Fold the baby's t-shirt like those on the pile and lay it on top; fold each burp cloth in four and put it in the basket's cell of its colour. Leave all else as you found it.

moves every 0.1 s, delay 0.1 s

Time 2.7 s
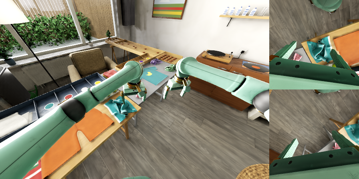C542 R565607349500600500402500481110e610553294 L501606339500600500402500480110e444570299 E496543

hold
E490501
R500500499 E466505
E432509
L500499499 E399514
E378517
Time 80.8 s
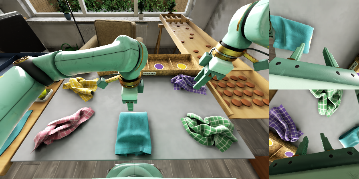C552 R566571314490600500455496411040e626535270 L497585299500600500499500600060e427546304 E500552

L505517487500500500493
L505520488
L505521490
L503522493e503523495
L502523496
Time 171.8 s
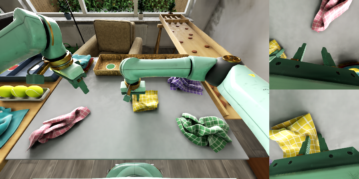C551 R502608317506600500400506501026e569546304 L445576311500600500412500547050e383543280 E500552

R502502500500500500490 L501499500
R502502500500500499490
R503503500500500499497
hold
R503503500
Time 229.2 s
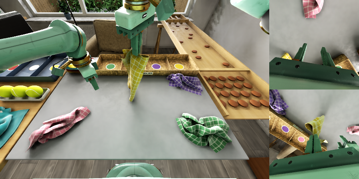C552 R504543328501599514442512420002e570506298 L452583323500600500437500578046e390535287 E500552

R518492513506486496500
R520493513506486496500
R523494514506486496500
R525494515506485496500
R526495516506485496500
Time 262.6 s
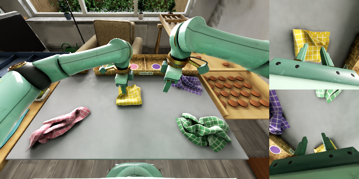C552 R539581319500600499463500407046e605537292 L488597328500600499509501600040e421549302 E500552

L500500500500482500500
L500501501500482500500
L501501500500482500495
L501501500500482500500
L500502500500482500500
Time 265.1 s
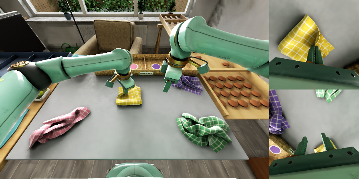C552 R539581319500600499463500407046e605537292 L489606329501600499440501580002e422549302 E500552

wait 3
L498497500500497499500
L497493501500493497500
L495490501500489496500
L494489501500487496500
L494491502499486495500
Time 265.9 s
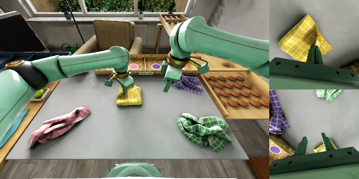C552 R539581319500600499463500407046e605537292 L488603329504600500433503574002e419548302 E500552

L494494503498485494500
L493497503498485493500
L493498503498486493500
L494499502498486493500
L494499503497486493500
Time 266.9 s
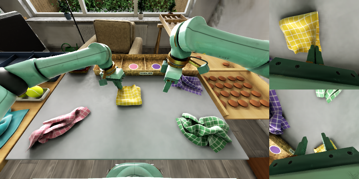C551 R539581319500600500463500407046e605537292 L481601333527596499409526531002e405550296 E500552

L493505504496487492500
L494505503497490493500
L496504503498493495500
hold
hold
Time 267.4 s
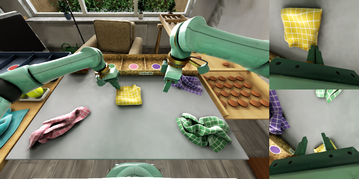C551 R539581319500600500463500407046e605537292 L478603335539592500408539510002e399553292 E500552

L500499499
hold
hold
L500502500500500497500
L500504500500500495514
L500503500500500496508
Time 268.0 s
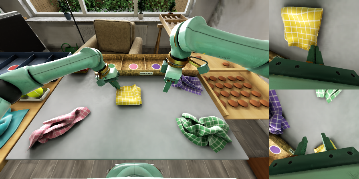C551 R539581319500600500463500407046e605537292 L478603335541591500409540510002e399554291 E500552

L501499500500500498516
L502497499
L500496499
L493496500
L486495501500501501505
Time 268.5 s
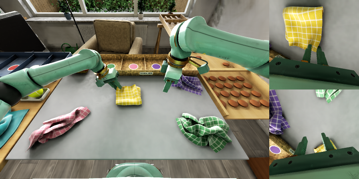C552 R539581319500600500463500407046e605537292 L478604335544590500411544510018e398555290 E500552

L483492500502505505500
L485488497504510509504
L488485495505513512500
L490484494504514512504
L492484493504515512500
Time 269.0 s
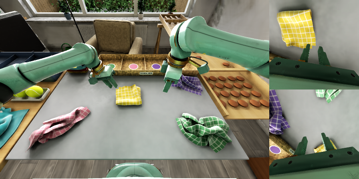C551 R539581319500600499463500407046e605537292 L471599335534594499408533522027e396550290 E500552

L494485492504515511504
L497487491504516507500
L499489490504517503504
L498490490503518501500
L498490489503519501504
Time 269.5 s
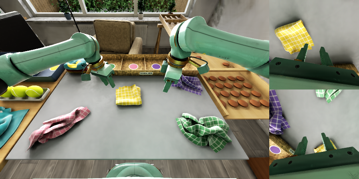C551 R539581319500600499463500407046e605537292 L468592331520598500415517550039e397544292 E500552

L499490488503519501500
L499491487503518501504
L499491486503518501500e496502497
L499492485503518501504
L499493484503518501500
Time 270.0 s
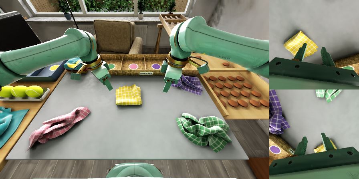C551 R539581319500600499463500407046e605537292 L467587325518598499436512576047e395543291 E500552

L499493484503519501504
L500494484503519501500
L500495483503518501500
L500497485502514501500
L500498489502510500500
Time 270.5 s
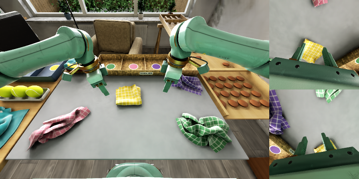C552 R539581319500600499463500407046e605537292 L467584316516599499465506593055e393543289 E500552

L500499495501505500500
L500500498500501500504
hold
L500500499500500500497
L500499500
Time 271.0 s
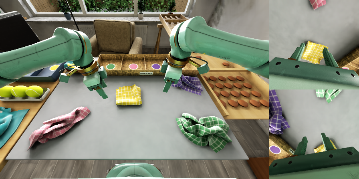C552 R539581319500600499463500407046e605537292 L467584314516599500473505596059e392543288 E500552

hold
hold
hold
R491503498501497501504 L505503499501502500500
R481508496502494503500 L510507498501504500500
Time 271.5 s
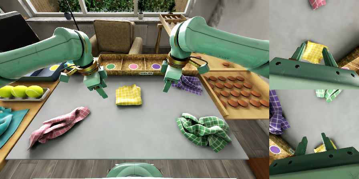C551 R539581319500600500464500407046e605537292 L467584314516599500473505596056e392543289 E500552

R471514494502491504500e486520508 L516511498502506500500
R464518493502489505500e480525510 L519512499503508499500
R461519492503487506500e477527509 L521514498503509499500
R460519492503487506503 L521514497503509499503
R460519492503488506500 L521514497504509499500
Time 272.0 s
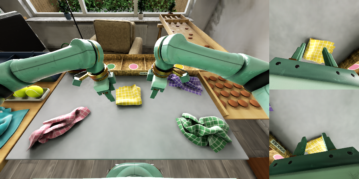C552 R522590316492600503482501402053e596546296 L476591313517599501486501599056e398548292 E500552

R460519492503488506500 L520514498504508499496
R468514494503490506500 L516511498503507499500
R478510496502493504500 L511508498502505499500
R489505498 L506503499
R496502498501499501504 L502501499
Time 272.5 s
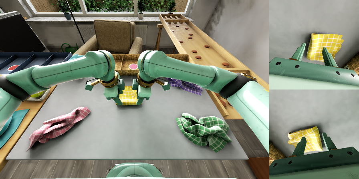C551 R506597314483598504499504400053e585557298 L484597312518598504499496600055e405554295 E500552

hold
R501499499500500501497
R500499500
hold
hold
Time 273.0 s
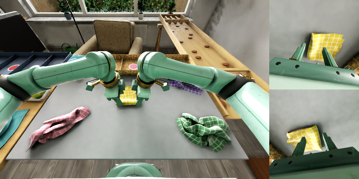C552 R505598314482598505499505400054e585558298 L484597312518598504499496600055e405555295 E500552

hold
R501503500 L500503500
R501508500 L500508500
R500513500 L500513501
R500515501 L500515501
R500517500e498515496 L500517500
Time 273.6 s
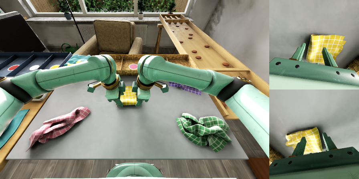C551 R506602314482598505499505400054e585561298 L484601313518598504499496600055e405557294 E500552

R500516501e498515495 L500516500
R499513500 L499513501
R499508500500500500494 L499508500500500500493
R500505500 L500505500
R500502502501500500488 L500502501500500500493
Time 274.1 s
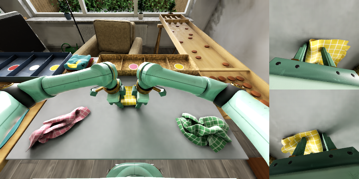C551 R505608314482598504499504400048e584567296 L484608313518598504499496600048e405562293 E500552

R500502502 L500501502
R500502503501500500490 L500501501500500500490
R500502503501500499490 L500501501501500500490
R500502502500500500494 L500501501500500500494
R500502502 L500501502500500500500
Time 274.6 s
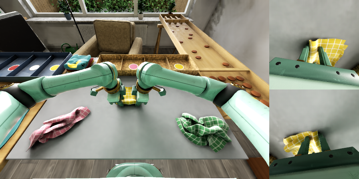C551 R505608315483598506499505400025e584567296 L484607314518598505499495600025e405562293 E500552

R500502502500500500493 L500501502500500500493
hold
R501503502501501500492 L500502502500500500492
R501502502
R501502502500500500493 L500502502500500500495
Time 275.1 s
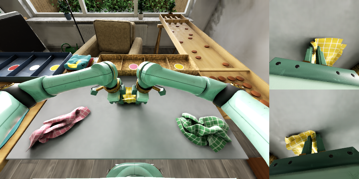C551 R505608316482598506498506400015e584567296 L484607315519598505499495600012e405562293 E500552

R501503503 L499502503
R501503503500500499493 L499502503
R501503503500500499493 L499502503501499500500
R501502502500500500494
R501502502
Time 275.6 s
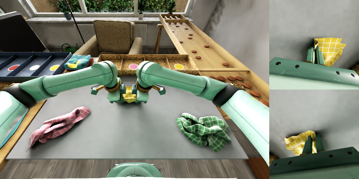C551 R505608317482598506499506400012e584567296 L484607316519598506498494600006e405562293 E500552

hold
R500501501 L499500501e501503499
R500500501 L499499501
L500499501500500500495
hold
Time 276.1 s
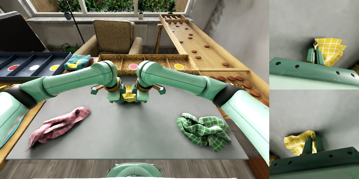C551 R505608317482598506499506400012e584566296 L484607316519598506498494600005e406563292 E500552

hold
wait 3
R500493500 L500493501
R501487501501500500500 L500487502
R501482503 L500482504
R501481504 L500481504
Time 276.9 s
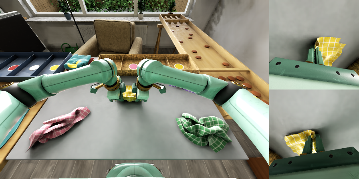C552 R505605318482598507499507400012e584565296 L484605316519598506498494600003e406561293 E500552

R500480505500501499500 L500480505501500501500
R500480505501501499500 L500479506
R500478507503500500500 L500477508503500500500
R501476509504500500500 L500476509504499500500
R501474511505501500500e498486504 L500475511505499500500
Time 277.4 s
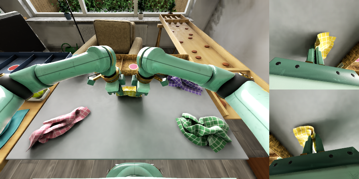C552 R505595321482598509498509400011e584557299 L484594320519598508498492600003e406554296 E500552

R500473512505501500500 L500473513506499500500
R500473514506501500500 L499472515506499500500
R500473515506501500500 L500473515506499500500
R502473518506502500500 L501474517506499500500
R504473520506502500500 L503475520507498500500
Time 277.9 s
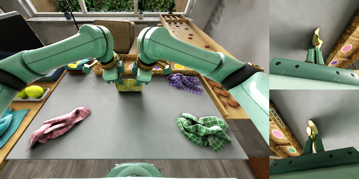C551 R506581328483597519497518402011e583548301 L484580327519597518497482598003e407545298 E500552

R506474522507501500500 L505475523507498500500e511490506
R508476524507501500500 L507475525507499500500e514491507
R510477527507502500500 L510476527507499500500e517491507
R511478527507501500500 L510477528507499500500
R507486517 L506485518505499500500
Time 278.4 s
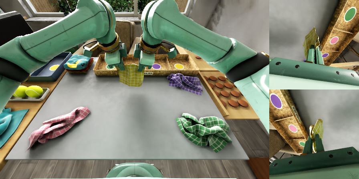C552 R509568340483594530494529405011e583541302 L488568339518594529494472596003e413539300 E500552

R503495506 L502495506503499500500
R500499500501501499500
hold
hold
hold
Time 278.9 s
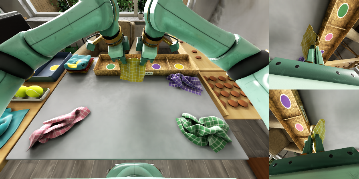C551 R511565344484593534494534406011e583540302 L489564344518592534493467594003e416538302 E500552

hold
hold
hold
hold
hold
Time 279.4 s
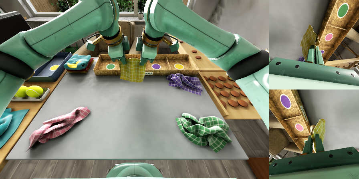C552 R511565344484593534494533406011e583540302 L489564343518592533493467594003e416538302 E500552

hold
hold
R501499500
hold
hold
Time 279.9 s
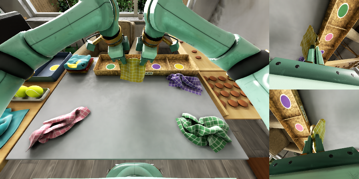C552 R511565344484593534494533406011e583540302 L489564343518592533493467594003e416538302 E500552

hold
hold
hold
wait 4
B500497500
B500490500
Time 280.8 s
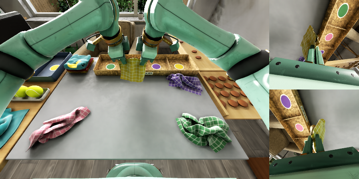C552 R511565344484593534494533406011e583540302 L489564343518592533493467594003e416538302 E500552

B500479500
B500467500
B500457500
B500449500
B500442500
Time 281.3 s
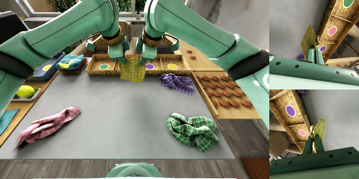C552 R511565344484593534494533406011e580540302 L489564343518592533493467594003e414538302 E500552

B500436500
B500433500
B500433500
B500435499
B500438500
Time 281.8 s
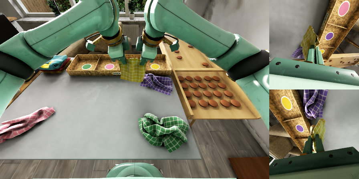C552 R511565344484593534494533406011e579540302 L489564343518593533493467594003e413538302 E500552

B500444500
B500452500
R498499499500500500500 B500461500
B500471500
B500483499
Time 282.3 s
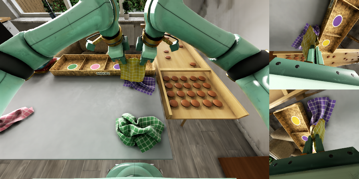C552 R510565344484593534493533406011e581540302 L489564343518593533493467594003e414538302 E500552

hold
hold
hold
hold
hold
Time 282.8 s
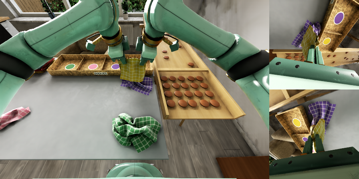C552 R511565344484593534494533406011e583540302 L489564344518592533493467594003e416538302 E500552

hold
hold
hold
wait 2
R501499501 L501499501
R507498510503501500500 L507498510503499500500
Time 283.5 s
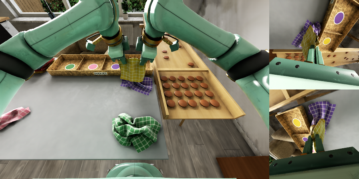C552 R511565344484593534494533406011e583540302 L489564343518592533493467594003e416538302 E500552

R513496521507501500500 L513497520507499500500
R516496527509501500500 L515497526509499500500
R516496528509501500500 L514496529509498500500
R514496529509502500500 L512497529509498500500
R512496531509502500500 L511497530509498500500
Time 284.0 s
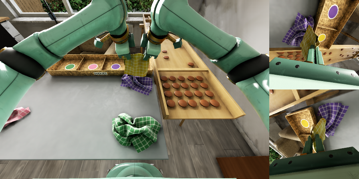C552 R516563354484589543492543410011e585543301 L495564354517589542492458591003e424539304 E500552

R510497532509502500500 L509498532510498500500
R508497532509502500500 L508498533510498500500
R506498532509501500500 L506498533509499500500
R503498534509501500500 L504498534510499500500
R501499537510502500500 L502499536511498500500
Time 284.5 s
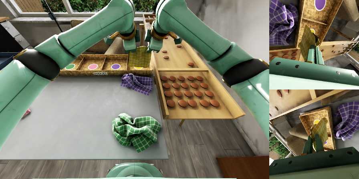C552 R521562371486581556490555417011e583546301 L500563370515582556489445583003e433541305 E500552

R500501540512502501500 L500501539512498500500
R500504542513502501495 L500504542512498500500
R500507542513502500500 L501507543513498500500
R500509540512502500500 L500510540513498500500
R499511536512502500500 L499512536513498500500
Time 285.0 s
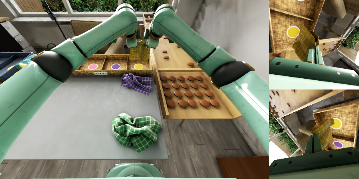C552 R522564392488569571487570429003e576549303 L501565391513570570487431571003e442543305 E500552

R499514531510502500500 L499515531510499500500
R499518527508501500500 L500518527508499500500
R500520521506501500500 L500520521506499500500
R500520515505501500500 L500520515505499500500
R499517506 L499518507
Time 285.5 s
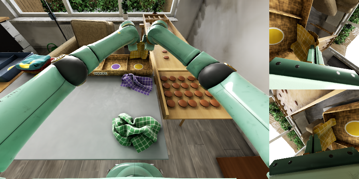C552 R522573408490558581485579441003e567552303 L501574407511558580485421560003e454545304 E500552

R499515499500500500500 L500515500500500500500
R499513495498500500500 L500513495498500500500
R500512493497499500500 L500511492497501500500
R499510488495499500500 L499510487495501500500
R499510483493499500500 L499510482492501500500
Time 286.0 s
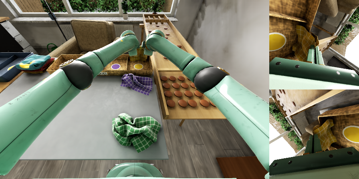C552 R522581408490559580486579441003e566555303 L501582407511559580485421560003e456549303 E500552

R500510478491499500500 L500510478491502500500
R501510477491498500500 L500510477491502500500
R500511478491498500500 L500511478491502500500e485504501
R499513480490498500500 L500512480491502500500
R500513481490498500500 L500512481490501500500
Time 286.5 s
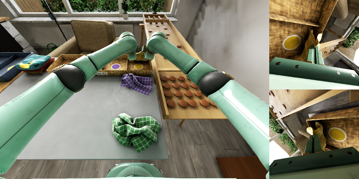C551 R522587398488569571487570430003e571559301 L500588397514570571487431571003e447553304 E500552

R500512482491498500500 L500513482490501500500
R501513483491499500500 L500513483491502500500
R500513484491499500500 L500514484491502500500
R500512485492499500500e503500499 L499512485492501500500
R500511486493499500500 L500511486493501500500
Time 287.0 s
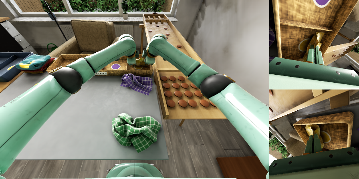C552 R522594390486580558489557419003e573561300 L500595388515580558489443582003e444555303 E500552

R501510487493499500500 L500510487494501500500
R500511488493499500500 L500511488494501500500
R500510489494498500500 L500510489494501500500
R500509490495499500500 L500509490494501500500
R501505494497499500500 L500505494496501500500
